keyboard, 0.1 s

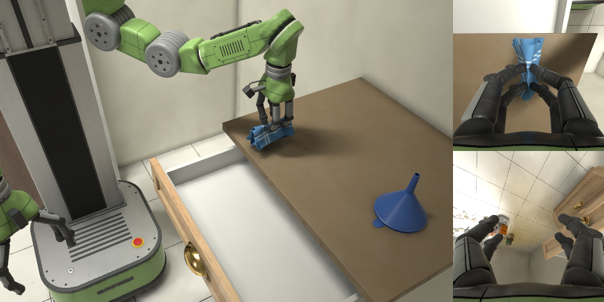R -341 644 408, 26 95 -16, 54 0 84, 97, tips 19 -56 147, 18 57 147, -18 56 147, -18 -56 147. L 121 642 810, 0 100 1, -45 0 89, 1, tips 18 8 147, 18 -9 147, -18 -8 146, -18 9 147. Camera 1544, 0 67 74, 100 0 0

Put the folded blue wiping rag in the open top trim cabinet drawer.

R> x1 L> a18 s14 x1
